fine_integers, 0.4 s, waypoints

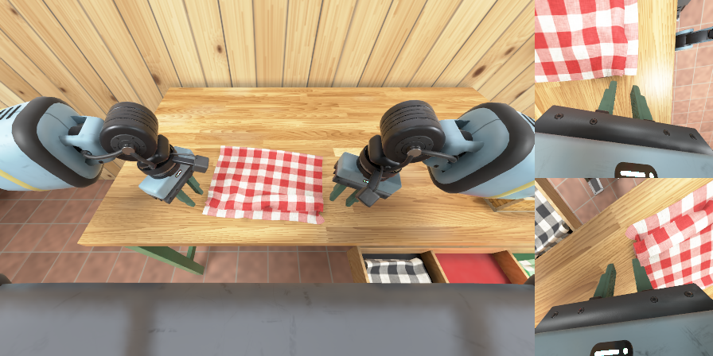R 413 -182 861, 0 14 -99, 31 94 13, 30. L 424 186 850, -1 -13 -99, -93 37 -4, 26. Base. Head 0 55. Camera 204 0 1246, 57 0 -82, 0 -100 0
41299,-18158,86053,-4813,-30773,-2143,3009,42385,18605,84997,17162,-25301,1642,2561,0,0,0,13,9601

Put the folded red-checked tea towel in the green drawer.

43861,-16326,86779,-4333,-31015,-1585,3010,41930,16409,85638,15476,-27318,1683,2561,-5,1,0,11,9600
